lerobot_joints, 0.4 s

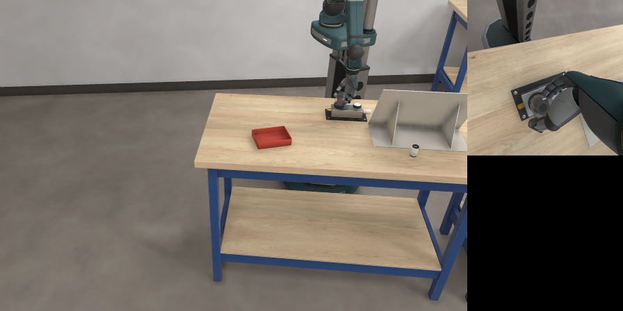R joints -71 48 95 37 -111, 266 478 960, 60 2 -80, -80 -3 -60, 60, tips 16 9 124, 21 83 125, 4 85 125. Torso joints 775. Base. Camera 1418 2080 1960, -28 -77 -58, -94 35 -1
{"j1.pos": -70.7, "j2.pos": 48.3, "j3.pos": 95.0, "j4.pos": 36.5, "j5.pos": -111.4, "grip.pos": 62, "thumb_x.pos": 16.1, "thumb_y.pos": 9.3, "thumb_z.pos": 124.2, "index_x.pos": 21.3, "index_y.pos": 83.0, "index_z.pos": 125.1, "middle_x.pos": 3.9, "middle_y.pos": 85.3, "middle_z.pos": 125.0, "t1.pos": 775.2, "forward.pos": 0.0, "left.pos": 0.0, "turn_left.pos": 0.0}

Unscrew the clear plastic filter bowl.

{"j1.pos": -70.2, "j2.pos": 46.8, "j3.pos": 98.7, "j4.pos": 34.7, "j5.pos": -138.7, "grip.pos": 47, "thumb_x.pos": 13.6, "thumb_y.pos": 26.2, "thumb_z.pos": 122.9, "index_x.pos": 20.7, "index_y.pos": 74.3, "index_z.pos": 125.3, "middle_x.pos": 4.0, "middle_y.pos": 77.9, "middle_z.pos": 124.6, "t1.pos": 775.0, "forward.pos": 0.2, "left.pos": 0.0, "turn_left.pos": 0.0}
